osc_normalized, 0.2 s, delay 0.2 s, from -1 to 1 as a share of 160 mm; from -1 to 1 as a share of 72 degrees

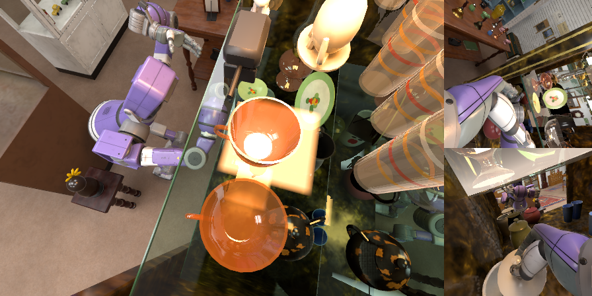R 628 225 917, 36 69 -63, 88 -47 0, 9, tips 14 28 124, 16 60 125, 6 45 63, -10 42 56. L 316 200 1141, 72 -69 0, -63 -66 41, 96, tips 15 12 123, 21 -106 124, 4 -106 125, -13 -107 122. Camera 624 -358 1726, -11 34 -93, 96 27 -2

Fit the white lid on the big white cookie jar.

[0.008, 0.033, -0.007, 0.000, 0.000, 0.000, 1.00, 0.000, 0.000, 0.000, 0.000, 0.000, 0.000, 0.000, 0.000, 0.000, 0.000, 0.000, 0.000, 0.000, 0.000, 0.000, 0.000, 0.000, 0.000, -1.00, 0.000, 0.000, 0.000, 0.000, 0.000, 0.000, 0.000, 0.000, 0.000, 0.000, 0.000, 0.000]
